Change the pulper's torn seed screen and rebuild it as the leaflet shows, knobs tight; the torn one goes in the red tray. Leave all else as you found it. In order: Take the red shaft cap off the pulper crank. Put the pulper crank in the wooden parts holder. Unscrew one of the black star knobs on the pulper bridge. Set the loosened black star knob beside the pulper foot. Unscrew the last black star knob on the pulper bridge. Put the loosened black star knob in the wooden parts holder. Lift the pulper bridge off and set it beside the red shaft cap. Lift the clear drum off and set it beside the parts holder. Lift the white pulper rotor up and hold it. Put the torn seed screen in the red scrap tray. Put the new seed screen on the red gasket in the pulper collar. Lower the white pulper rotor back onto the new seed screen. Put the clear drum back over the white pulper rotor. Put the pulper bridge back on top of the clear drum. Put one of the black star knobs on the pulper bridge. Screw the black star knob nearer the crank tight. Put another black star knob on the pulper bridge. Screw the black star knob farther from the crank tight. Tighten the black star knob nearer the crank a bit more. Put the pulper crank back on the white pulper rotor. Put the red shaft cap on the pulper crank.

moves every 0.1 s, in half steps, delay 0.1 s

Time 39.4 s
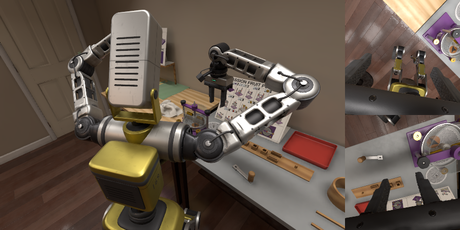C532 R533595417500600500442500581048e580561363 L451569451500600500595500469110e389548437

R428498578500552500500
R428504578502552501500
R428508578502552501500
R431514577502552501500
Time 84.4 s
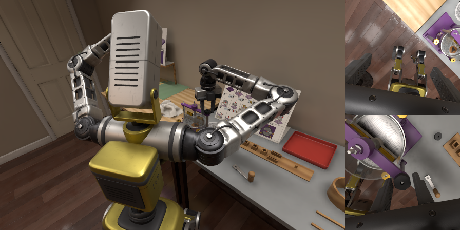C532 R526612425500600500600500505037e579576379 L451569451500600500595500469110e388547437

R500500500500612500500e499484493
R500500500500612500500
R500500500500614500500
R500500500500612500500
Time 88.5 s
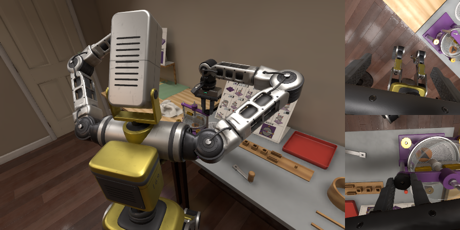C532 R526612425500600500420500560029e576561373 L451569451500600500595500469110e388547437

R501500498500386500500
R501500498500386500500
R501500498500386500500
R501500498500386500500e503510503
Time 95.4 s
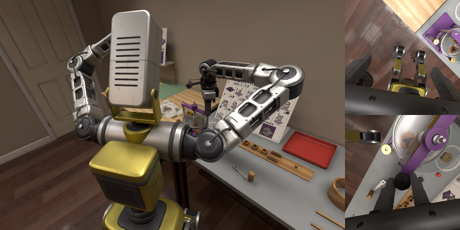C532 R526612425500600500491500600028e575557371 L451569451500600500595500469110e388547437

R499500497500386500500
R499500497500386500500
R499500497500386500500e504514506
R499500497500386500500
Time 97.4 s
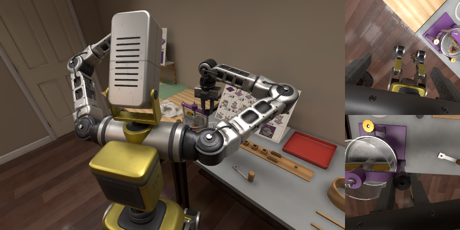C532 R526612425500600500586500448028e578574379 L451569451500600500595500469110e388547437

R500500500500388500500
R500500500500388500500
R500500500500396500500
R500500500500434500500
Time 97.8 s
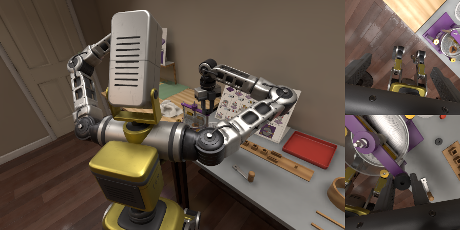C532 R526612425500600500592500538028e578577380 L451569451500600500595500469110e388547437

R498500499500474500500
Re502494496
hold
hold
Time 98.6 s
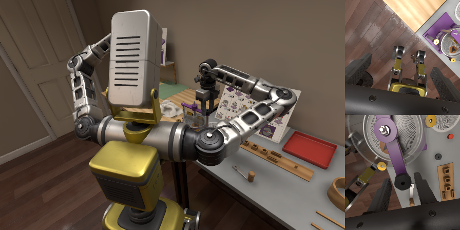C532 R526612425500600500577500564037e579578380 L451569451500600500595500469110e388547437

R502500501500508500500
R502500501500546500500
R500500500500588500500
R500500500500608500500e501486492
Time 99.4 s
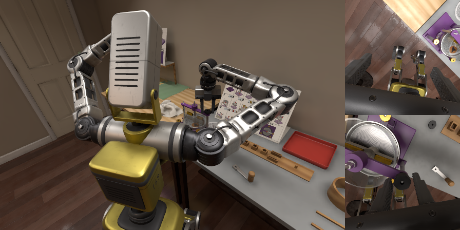C532 R526612425500600500596500474037e578575379 L451569451500600500595500469110e388547437

R500500500500612500500
R500500500500612500500
R500500500500612500500e499482493
R500500500500612500500
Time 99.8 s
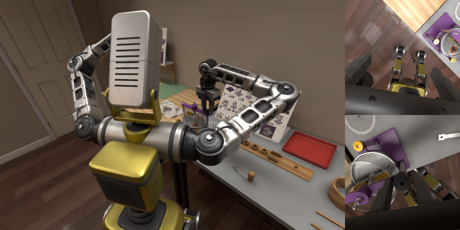C532 R526612425500600500545500411037e578572378 L451569451500600500595500469110e389547437

R500498500500612500500
R500500500500612500500
R500500500500612500500e498480490
R500500500502612501500
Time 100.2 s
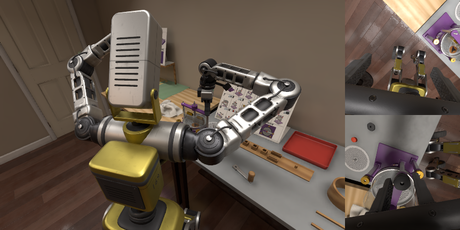C532 R526612425500600499464499407037e578569376 L451569451500600500595500469110e388547437

R500498500502612501500
R500500500500612500500
R500500500500612500500e496482494
R500500500500612500500
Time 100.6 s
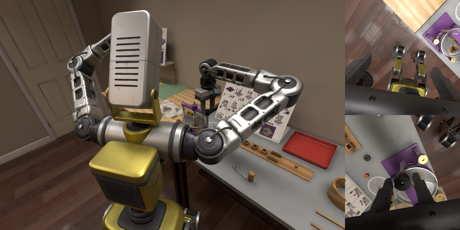C532 R526612425500600500407500464037e577565375 L451569451500600500595500469110e388547437

R500500500500612500500
R500500500500612500500e494482493
R500500500500612500500
R498500499500612500500
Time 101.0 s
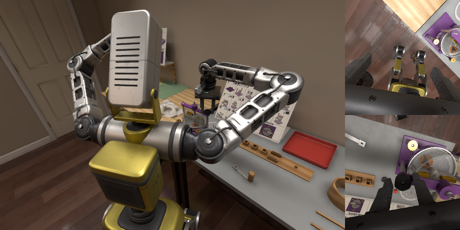C532 R526612425500600500411500545037e576562373 L451569451500600500595500469110e388547437

R500500500500612500500e492478492
R500500500500612500500
R500500500500612500500
R500500500500612500500
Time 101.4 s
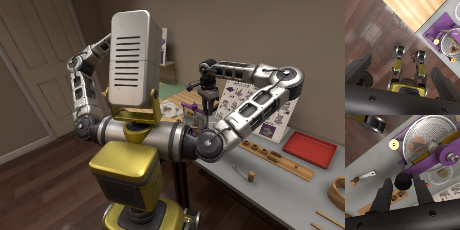C532 R526612425500600500473500596037e575557372 L451569451500600500595500469110e388547437

R500500500500604500500e490478492
R500500500500566500500
R500500500500524500500
R500500500
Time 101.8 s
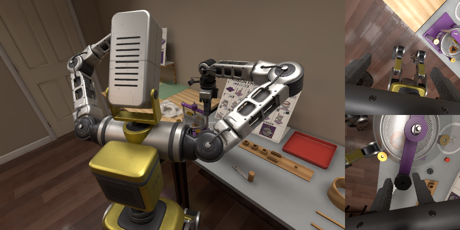C532 R526612425501600500541500591037e573553370 L451569451500600500595500469110e388547437

hold
R500500500500500500463
R500500500
hold
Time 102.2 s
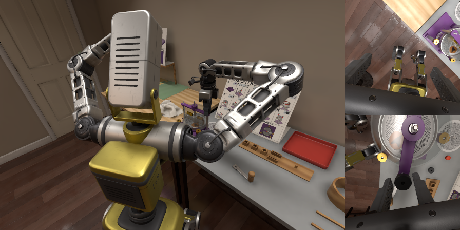C532 R526612425500600500543499590029e573553370 L451569451500600500595500469110e388547437

hold
R499500497500492500500
R499500497500452500500
R499500497500410500500
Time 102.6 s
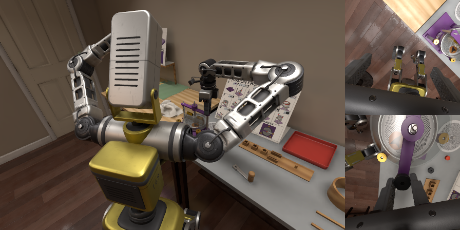C532 R526612425500600500541499591028e573554370 L451569451500600500595500469110e388547437

R499500497500392500500
R499500497500388500500e506518507
R499500497498386499500
R499500497498386499500
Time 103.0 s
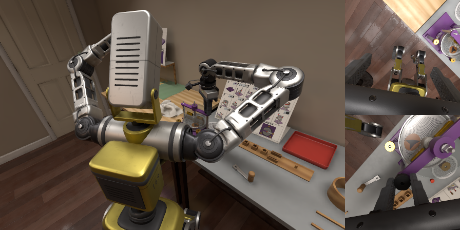C532 R526612425500600501471499596028e575558372 L451569451500600500595500469110e388547437

R499500497500386500500
R499500497500386500500e504514506
R499500497498386499500
R499500497498386499500
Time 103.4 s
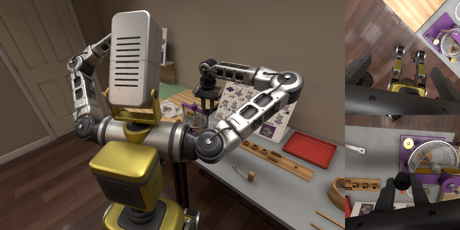C532 R526612425500600500409500542028e576562373 L451569451500600500595500469110e388547437

R501500498500386500500
R501500498500386500500e502512505
R501500498500386500500
R501500498500386500500
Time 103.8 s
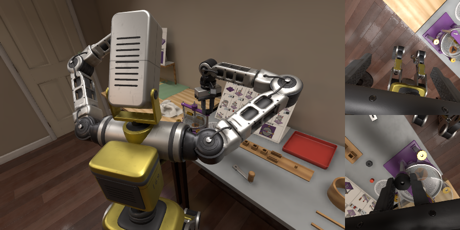C532 R526612425500600500408500461028e577565375 L451569451500600500595500469110e388547437

R501500498501386498500
R501500498501386498500
R501498498500386500500e500510506
R501498498500386500500
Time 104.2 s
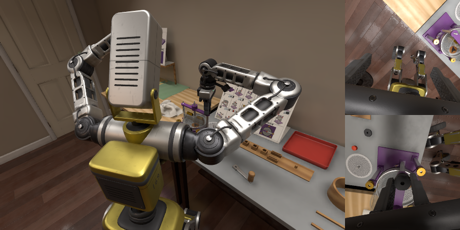C532 R526612425500600500467500405028e578569376 L451569451500600500595500469110e388547437

R501498498501388498500
R501498498500388500500
R501498498500388500500e500510504
R501498498500388500500
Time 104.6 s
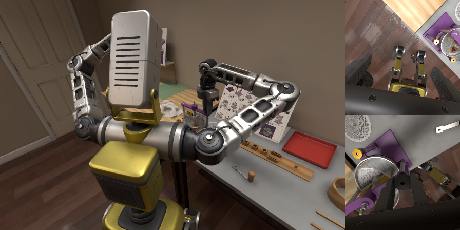C532 R526612425500600500539500408028e578572378 L451569451500600500595500469110e388547437

R501498498500386500500
R501498498500386500500
R501498498500388500500e500510504
R500498500500388500500
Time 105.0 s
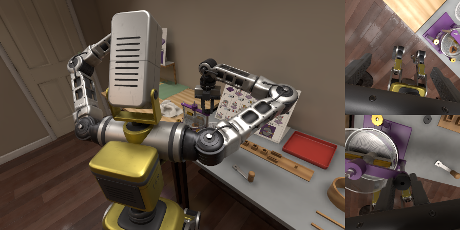C532 R526612425500600500597500477028e578575379 L451569451500600500595500469110e388547437

R500498500500388500500
R501498498500394500500e501510503
R501498498500434500500
R499498497500476500500
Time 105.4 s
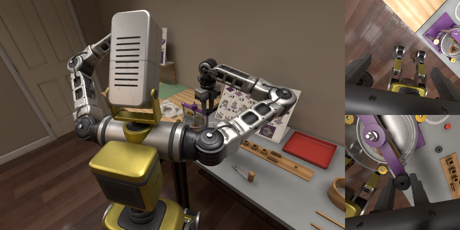C532 R526612425500600500583500555028e578578380 L451569451500600500595500469110e388547437

hold
hold
R500498500500500500515
R500498500500500500509
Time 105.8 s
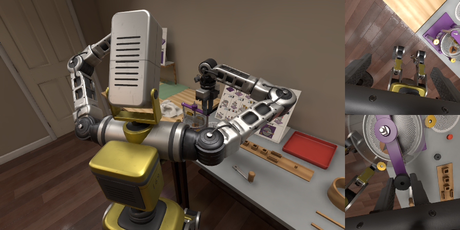C532 R526612425500600500577500564028e578578380 L451569451500600500595500469110e388547437

hold
hold
R500502500500524500500
R500502500500564500500
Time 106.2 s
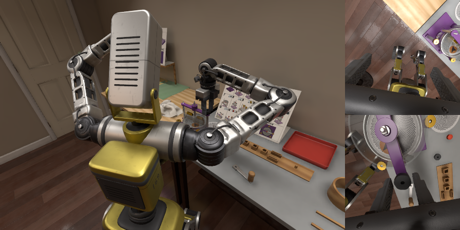C532 R526611425500600500577500564037e578578380 L451569451500600500595500469110e388547437

R501500498500592500500
R500500500499600502500e501486492
R500500500500600500500
R500500500500602500500
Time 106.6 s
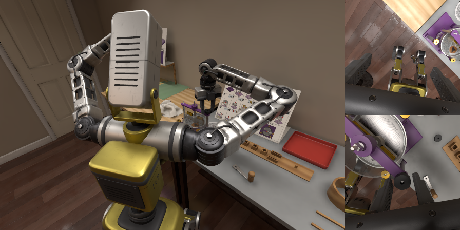C532 R526612425500600500599500511037e578576379 L451569451500600500595500469110e388547437

R498500499500602500500
R500500500500602500500e499484493
R500498500500600500500
R500498500500600500500
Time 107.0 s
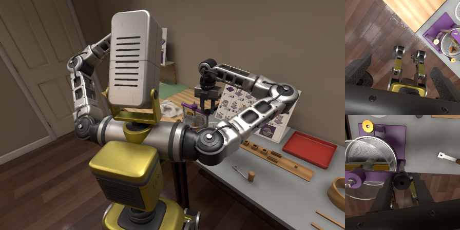C532 R526612425500600500580499440037e578573378 L451569451500600500595500469110e388547437

R500500500502602501500
R500500500502602501500e499484493
R500500500500600500500
R500500500500600500500
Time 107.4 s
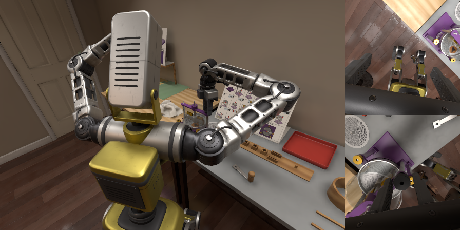C532 R526611425500600500517500401037e578570377 L451569451500600500595500469110e389547437

R500500500500578500500
R500500500500540500500
hold
hold
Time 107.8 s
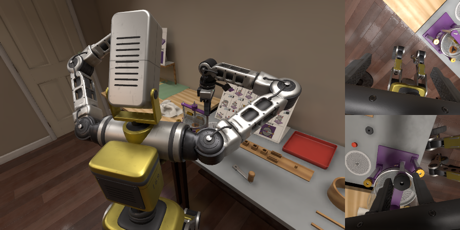C532 R526611425500600500463500407037e578569376 L451569451500600500595500469110e388547437

R500500500500498500463
hold
hold
hold
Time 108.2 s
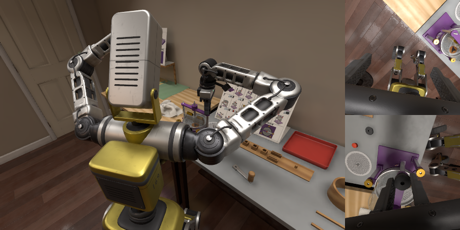C532 R526611425500600500463500407028e578569376 L451569451500600500595500469110e388547437

R501500498500494500500
R501500498500458500500
R501500498500422500500e499504502
R499500497500404500500
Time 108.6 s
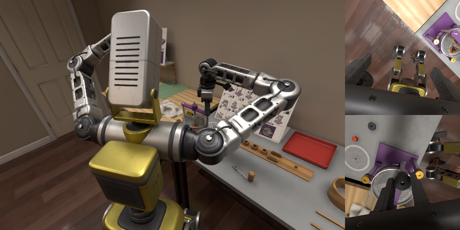C532 R526611425500600500475500403028e578569377 L451569451500600500595500469110e388547437

R499500497500400500500
R501500498500398500500
R501500498500398500500
R501500498500400500500e500510504
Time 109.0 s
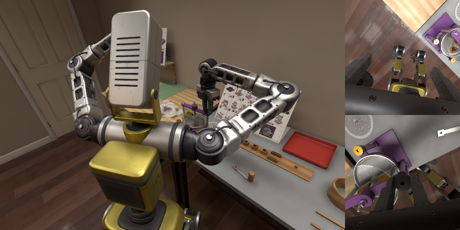C532 R526611425500600500554500416028e578572378 L451569451500600500595500469110e388547437

R499500497500400500500
R499500497500398500500
R501500498500398500500e501510503
R501500498500400500500
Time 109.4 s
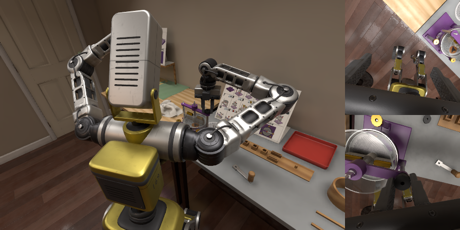C532 R526611425500600500597500475028e578575379 L451569451500600500595500469110e388547437

R501500498500400500500
R499500497500398500500
R500500500500406500500e501510503
R500496500498442499500
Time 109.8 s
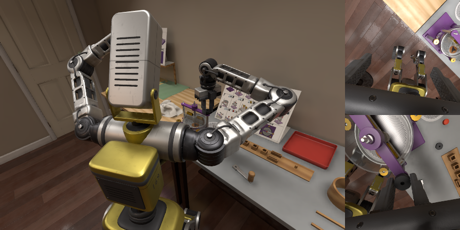C532 R526611425500600501592500539028e579577380 L451569451500600500595500469110e388547437

R501494498498478499500
hold
R500498500
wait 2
R500482500
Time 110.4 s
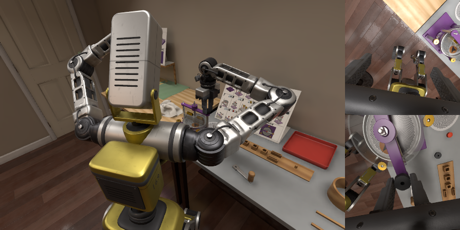C532 R526610425500600500579500562028e578577380 L451569451500600500595500469110e389547437

R503464497500506500500
R520454489502530501500
R541460480500556500500e515468454
R551486476500574500500e520474441
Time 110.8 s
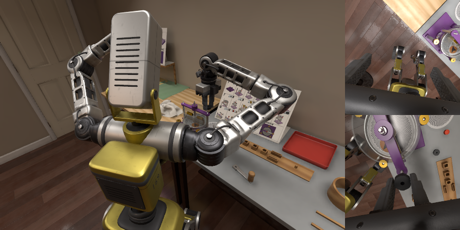C532 R528604424500600500584500554028e578575379 L451569451500600500595500469110e389547437

R549514477500584500500e523500445
R545538480500588500500e522520453
R543548479498588499500e520522452
R541554480500588500500e518524451
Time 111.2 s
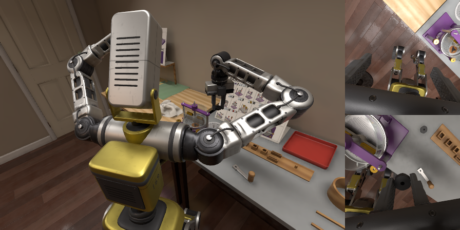C532 R538606419500600500600500497028e583574367 L451569451500600500595500469110e388547437

R538558481500588500500e517528453
R538562481500588500500e515528454
R538562481500588500500e511524453
R537562483500588500500
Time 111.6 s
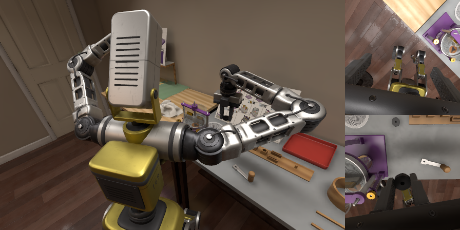C532 R547618415500600500577500436028e587579357 L451569451500600500595500469110e388547437

R537564483500588500500
R538564481500588500500
R538564481501588498500
R537564483501588498500
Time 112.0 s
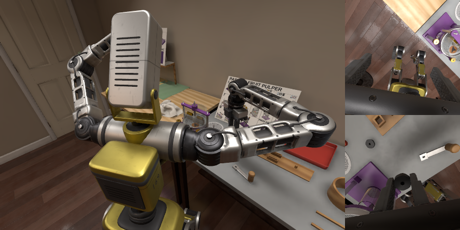C532 R555632411500600500521500402028e588585347 L451569451500600500595500469110e388547437

R537562483500588500500
R537562483500588500500
R538564481500588500500
R536564480500588500500
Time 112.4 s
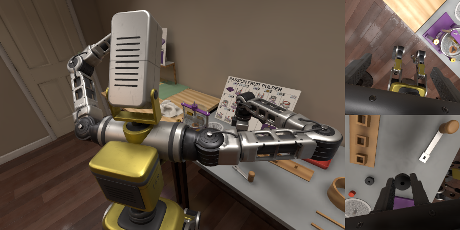C532 R563646407500600500457500410028e588590340 L451569451500600500595500469110e388547437

R536564482501588498500
R537566483501586498500
R535568484500580500500
R522562488502552501500
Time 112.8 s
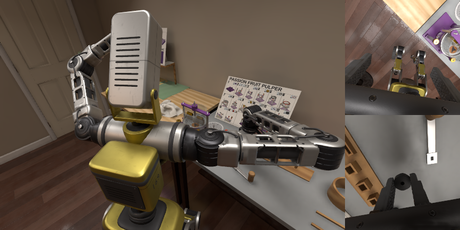C532 R571660403500600499411500455028e588592335 L451569451500600500595500469110e388547437

R509554495501524498500
R503542499
R500530500500502500500
R500516500
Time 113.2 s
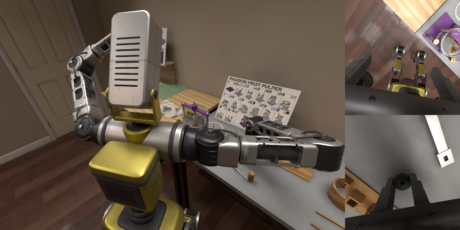C532 R574672402500600499402500479028e588594335 L451569451500600500595500469110e388547437

hold
hold
hold
R499500502500500500520
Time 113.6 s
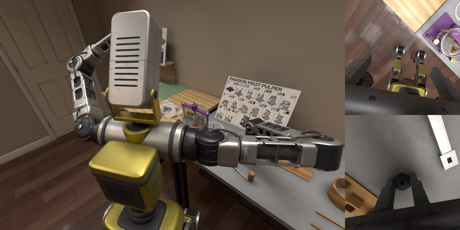C532 R574674401500600500402500479028e588594335 L451569451500600500595500469110e388547437

hold
hold
R500498500
hold
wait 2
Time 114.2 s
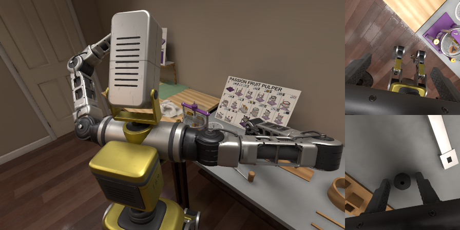C532 R574674402500600500402500479048e588594335 L451569451500600500595500469110e388547437

hold
R497466503500496500500
R489434506500488500500
R472418516500470500500
R454416526500452500500
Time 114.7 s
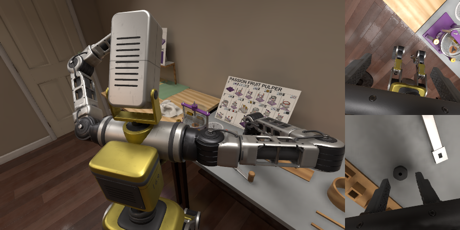C532 R573667402500600500403500475048e588593334 L451569451500600500595500469110e388547437

R445414533500444500500e505480541 Le498500499
R442414536499440502500
R442414536499438502500
R442416536498438499500
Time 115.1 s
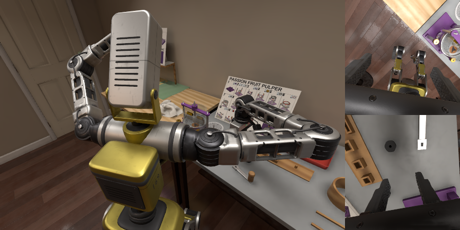C532 R560646410500600500424500435048e588590342 L451569451500600500595500469110e388547437

R442416536500440500500
R442416536500440500500
R442414536500440500500
R442414536500438500500e480456570
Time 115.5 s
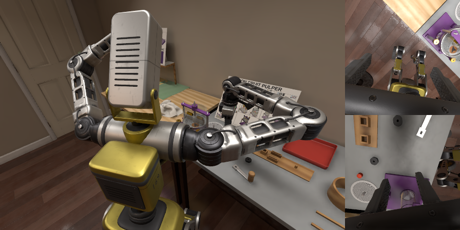C532 R548627418500600500461500408048e587584356 L451569451500600500595500469110e388547437

R442416536499438502500e474454567
R442416536499440502500e467454569
R439418537500438500500e461454568
R436420538500436500500e452442562
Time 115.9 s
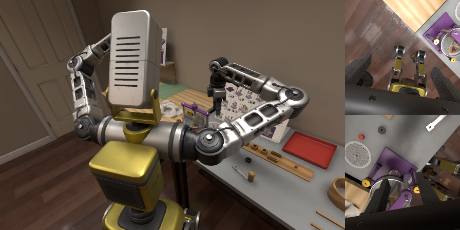C532 R535609426500600500506500400048e582574371 L451569451500600500595500469110e388547436

R430432542500434500500e444434557
R424450546500434500500e439442557
R424490548500440500500e444474561
R432532543502450501500e456506558
